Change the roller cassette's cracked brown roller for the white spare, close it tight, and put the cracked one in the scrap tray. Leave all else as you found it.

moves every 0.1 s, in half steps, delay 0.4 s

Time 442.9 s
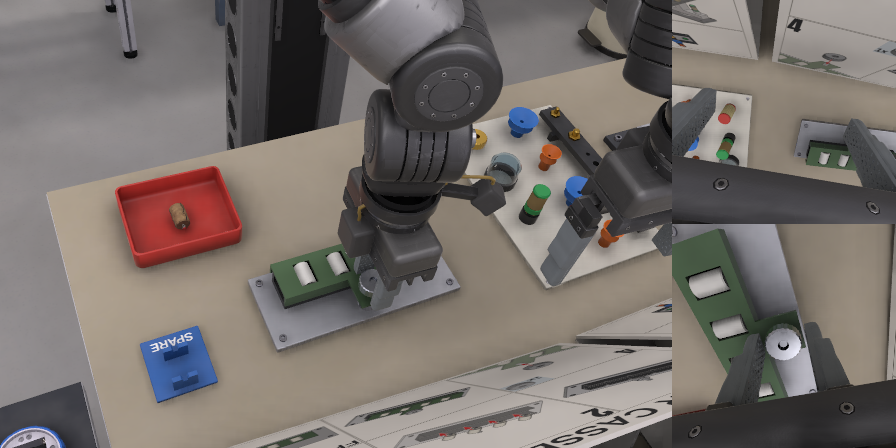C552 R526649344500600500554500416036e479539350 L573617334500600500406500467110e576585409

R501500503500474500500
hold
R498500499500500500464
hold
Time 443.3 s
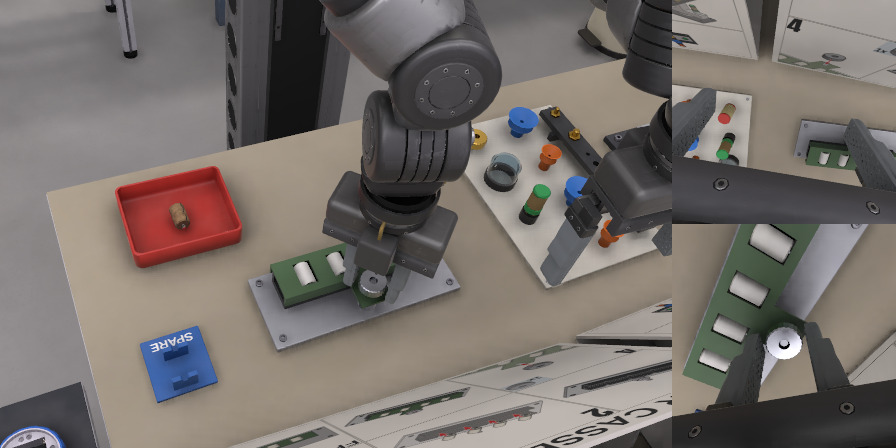C552 R526649344500600500595500470036e482536351 L573617334500600500406500467110e576584409

hold
hold
hold
hold
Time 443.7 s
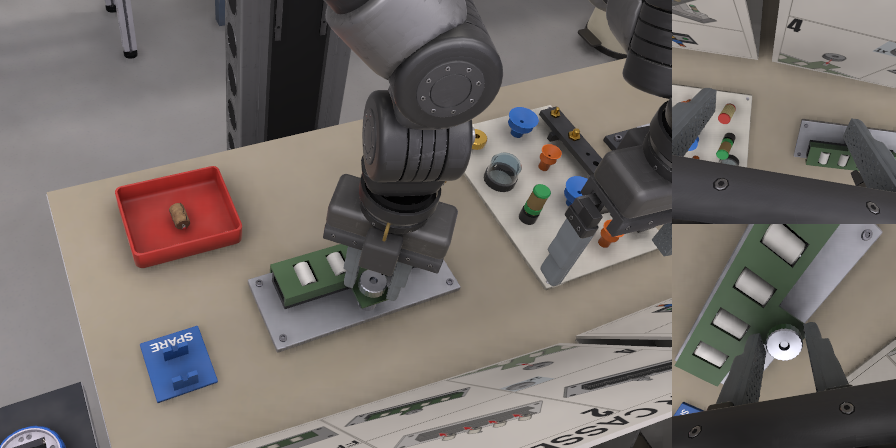C552 R526649344500600500596500471028e482535351 L573617334500600500406500467110e576584409

R500500500500546500500
R500500500500590500500
R500500500500612500500
R500500500500614500500
R500500500500614500500
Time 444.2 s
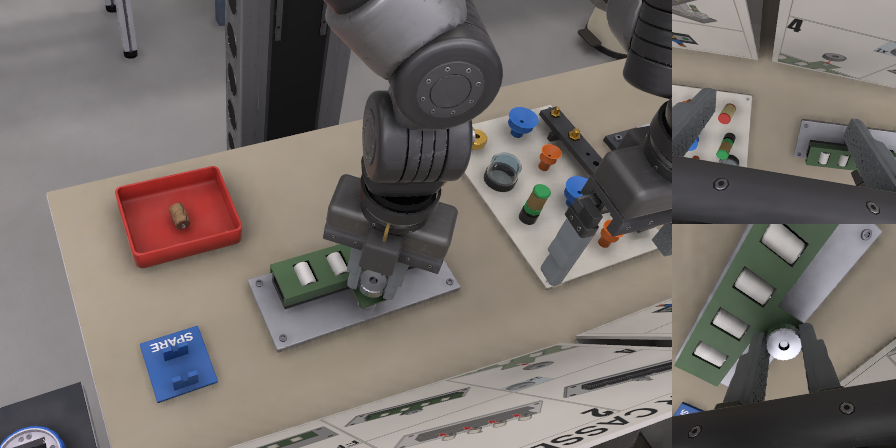C552 R526649344500600500595500468027e481536351 L573617334500600500406500467110e576584409

R500500500500612500500
R500500500500612500500
R500500500501612498500
R500500500501614498500
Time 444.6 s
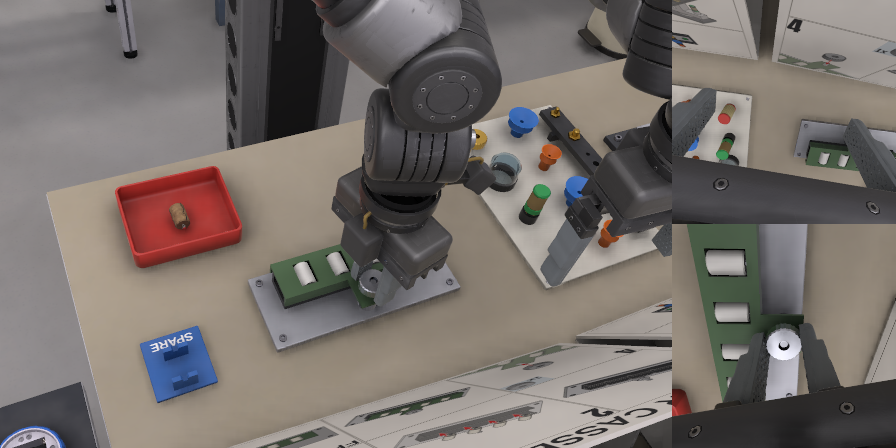C552 R526649344500600500544500410027e477543350 L573617334500600500406500467110e576584409

R500500500500614500500
R500500500500612500500
R500500500500612500500
R500500500500612500500
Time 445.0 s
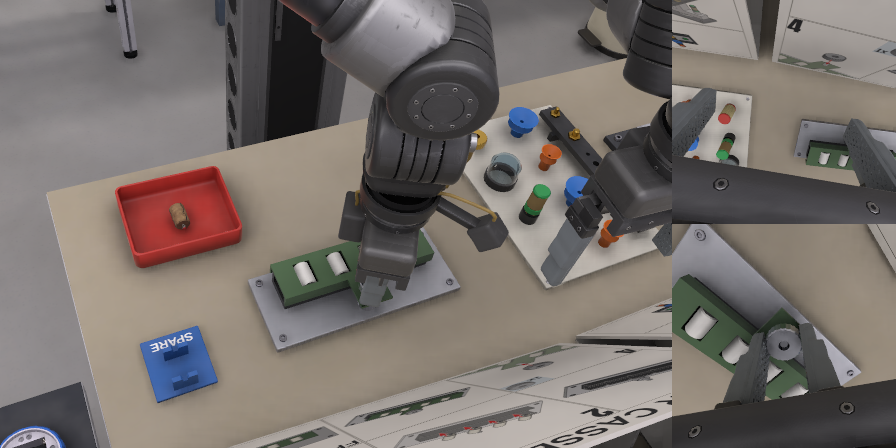C552 R526649344500600500456500410027e473549351 L573617334500600500406500467110e576584409

R500500500500614500500e494516504
R500500500500614500500e497502501
R500500500500614500500e503494499
R500500500500612500500e496500501
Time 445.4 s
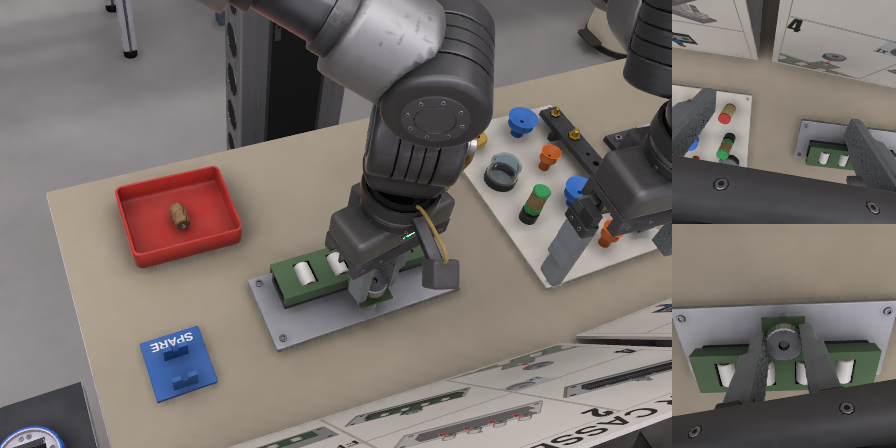C552 R526649344500600500408500461027e472555352 L573617334500600500406500467110e576584409

R500500500500614500500e498498499
R500500500500614500500
R500500500500612500500e500498500
R500500500500612500500e500498500
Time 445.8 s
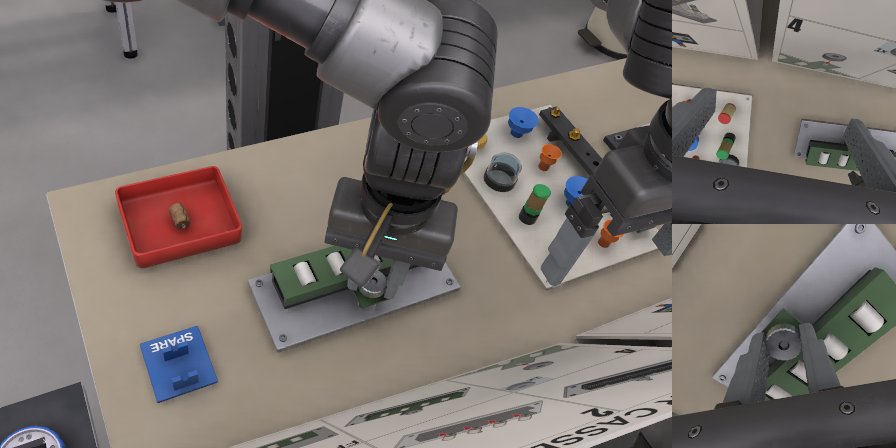C552 R526649344500600500408500540027e472555352 L573617334500600500406500467110e576584409

R500500500500614500500e498496499
R500500500500614500500e496504501
R500500500500612500500e498500499
R500500500500614500500e498498499
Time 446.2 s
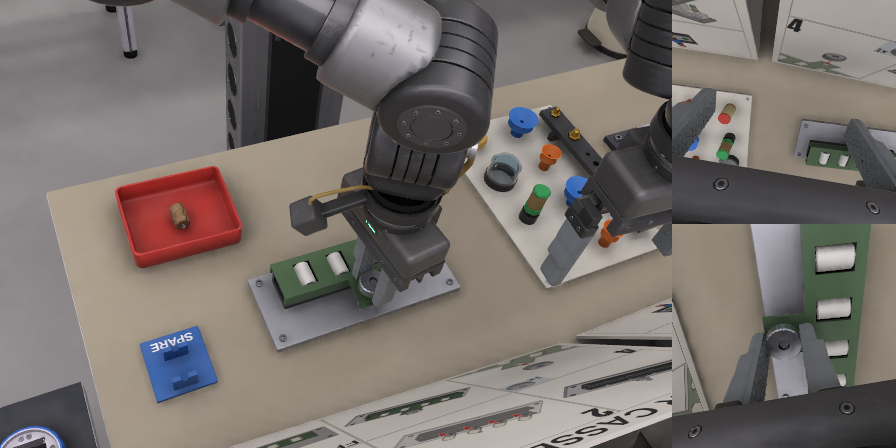C552 R526649344500600500466500594027e472555352 L573617334500600500406500467110e576584409

R500500500500612500500e500500500
R500500500500614500500
R500500500500604500515
R500500500500568500509
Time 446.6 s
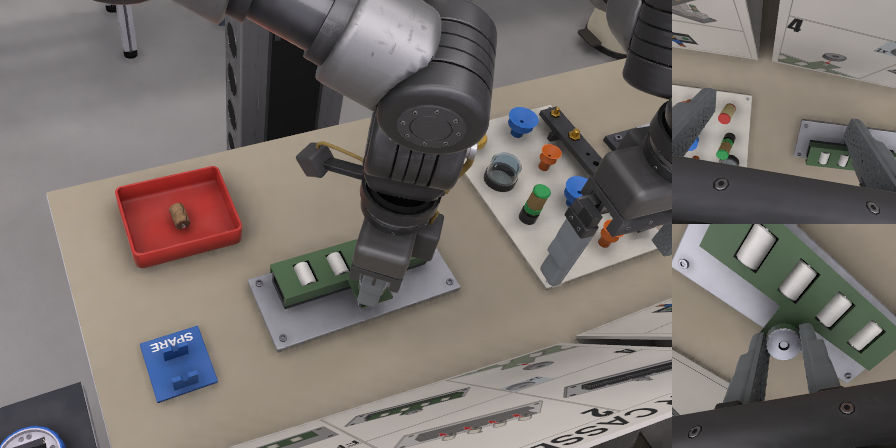C552 R526649344500600500545500589027e471555352 L573617334500600500406500467110e576585409

hold
hold
R499500502500492500500
R499500502500456500500
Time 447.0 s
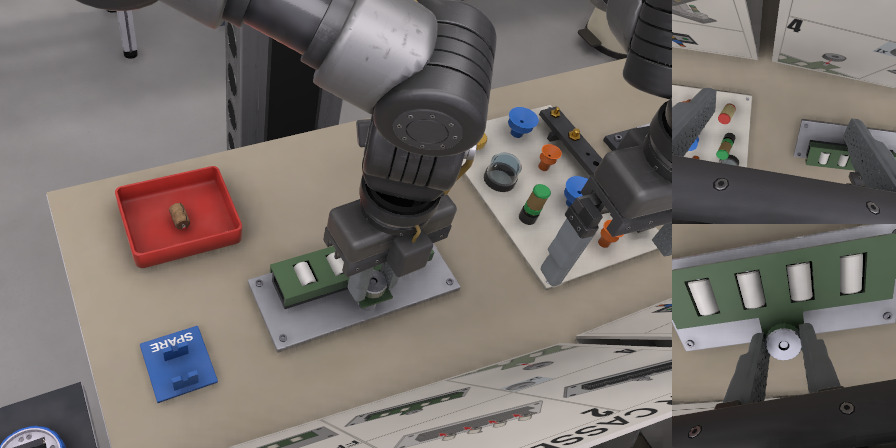C552 R526649344500600500594500533027e470559353 L573617334500600500406500467110e576584409

R500500500500416500500e506476494
R500500500500394500500
R500498500500390500500
R502498501500390500500
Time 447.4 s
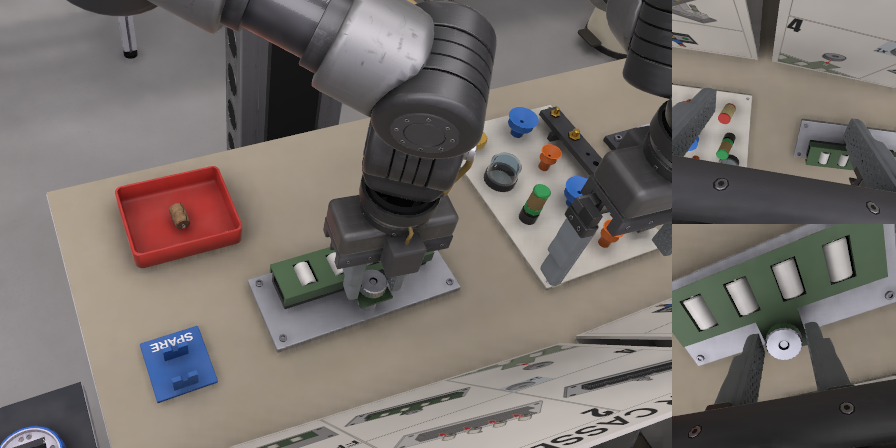C552 R526649344500600500594500533036e470558353 L573617334500600500406500467110e576584409

R502500501500390500500e513468494
R500500500500388500500
R499498502500388500500
R499498502500390500500
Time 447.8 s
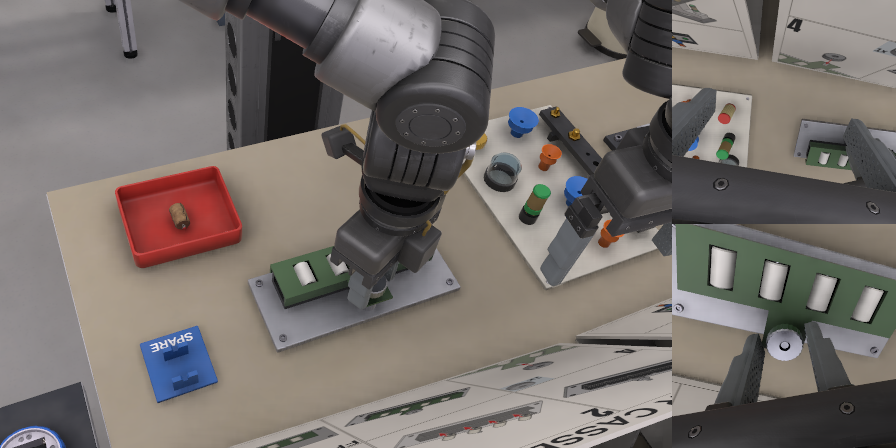C552 R526649344500600500547500588036e472553352 L573617334500600500406500467110e576584409

R500500500500390500500
R500500500500388500500e513470498
R500498500500390500500
R500498500500390500500
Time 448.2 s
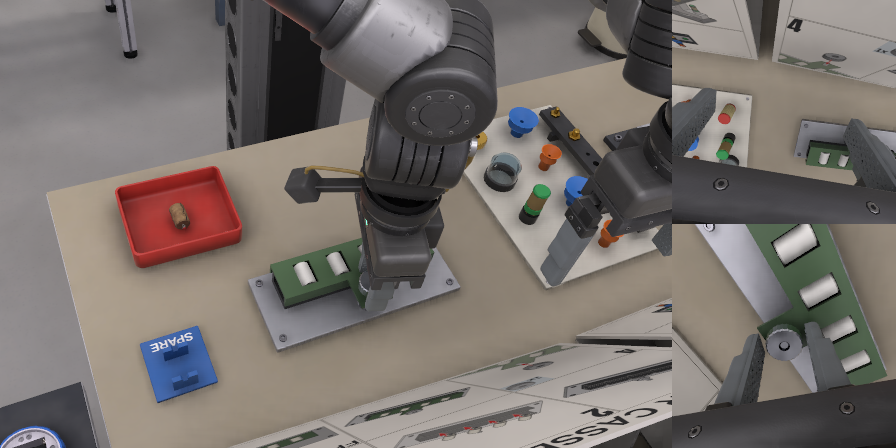C552 R526649344500600500470500595036e475547351 L573617334500600500406500467110e576584409

R500500500500390500500
R500500500500390500500
R500500500501390498500e504492499
R500498500501390498500e496500499
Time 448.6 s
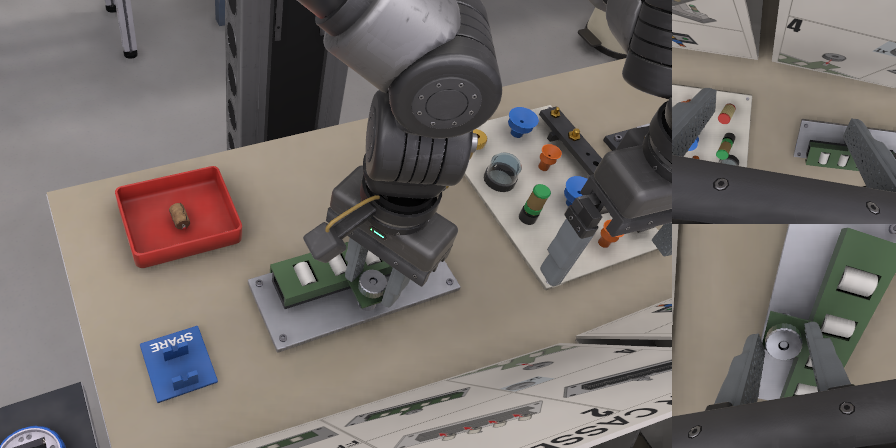C552 R526649344499600500411500545036e478541350 L573617334500600500406500467110e576585409

R498500499500390500500e494502500
R500500500498390499500e498502499
R500500500500390500500e500500500
R502500501500392500500e500502500
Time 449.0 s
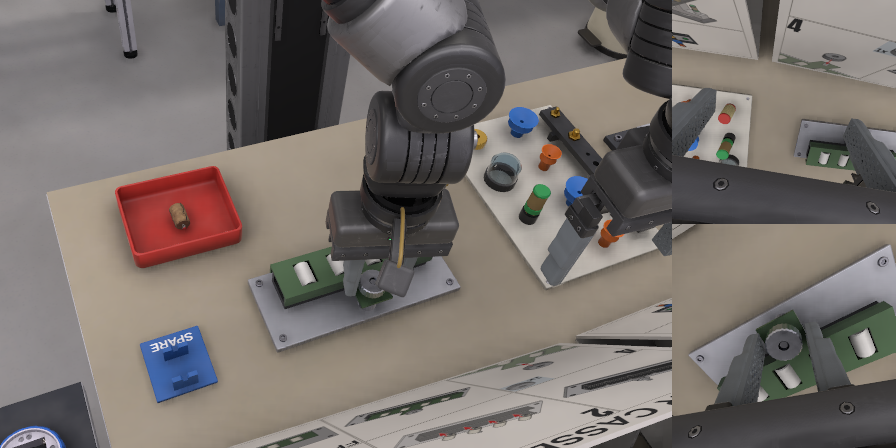C552 R526649344500600500409500458036e480539351 L573617334500600500406500467110e576584409

R502500501500392500500e496500501
R500500500500390500500e500500500
R498498499500388500500e498498499
R500498500500390500500e500498500
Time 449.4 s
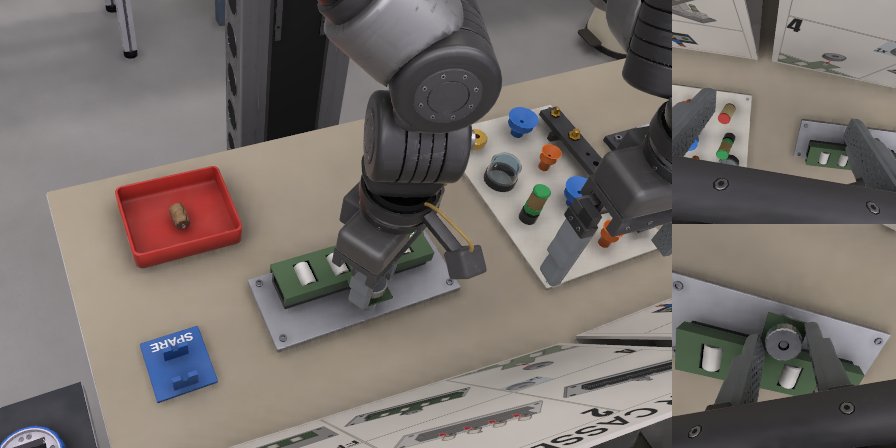C552 R526649344500600500457500410036e480539351 L573617334500600500406500467110e576584409

R500500500500390500500e502496501
R502500501500388500500
R500500500500396500500
R500500500500432500500
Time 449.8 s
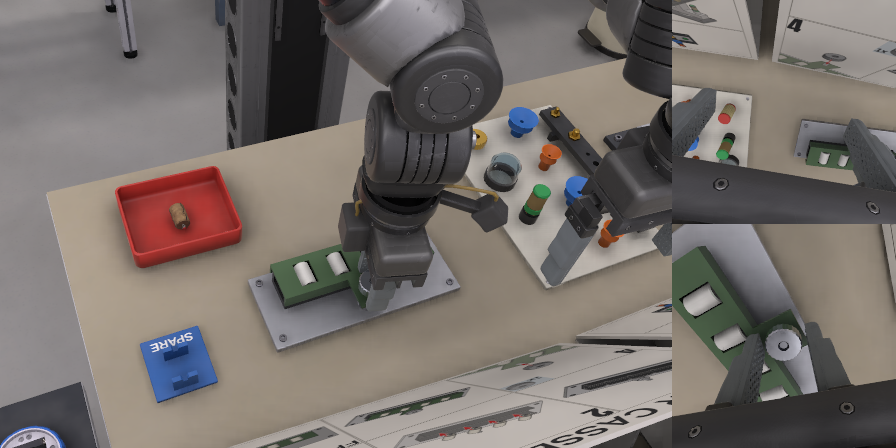C552 R526649344500600500534500406036e479539350 L573617334500600500406500467110e576584409

R499500502
hold
R500500500500500500464
hold
